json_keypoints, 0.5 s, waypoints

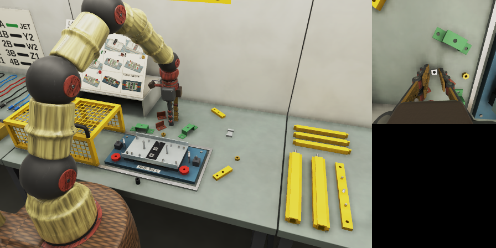R 642 -117 841, 0 0 -100, -100 -6 0, 27. Camera -364 -461 1603, 77 22 -60, 25 -97 -2
{"arm": {"points": [641.5, -116.9, 960.6, 665.3, -115.8, 840.7, 618.4, -118.7, 840.6]}}

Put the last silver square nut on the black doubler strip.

{"arm": {"points": [641.3, -117.0, 960.8, 655.7, -116.4, 840.9, 627.7, -118.1, 840.8]}}
